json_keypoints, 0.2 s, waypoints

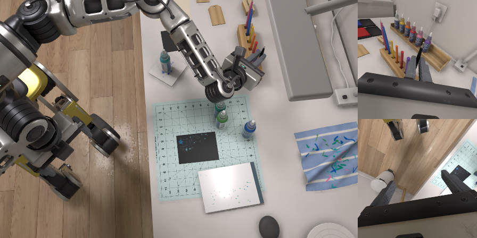R 341 25 283, 0 0 -100, 0 100 0, 110. L 515 591 154, 5 94 -34, 100 -5 0, 8. Camera 680 70 990, -25 24 -94, 77 64 -4
{"right": {"points": [340.5, 24.7, 403.3, 340.6, -40.2, 283.3, 340.5, 89.8, 283.4]}, "left": {"points": [509.6, 478.5, 195.2, 529.4, 590.2, 153.8, 500.9, 591.7, 153.9]}}

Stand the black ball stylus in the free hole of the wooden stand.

{"right": {"points": [340.3, 24.7, 403.3, 340.3, -40.3, 283.3, 340.3, 89.7, 283.3]}, "left": {"points": [509.7, 478.3, 183.9, 528.3, 590.3, 142.8, 502.0, 591.6, 142.8]}}
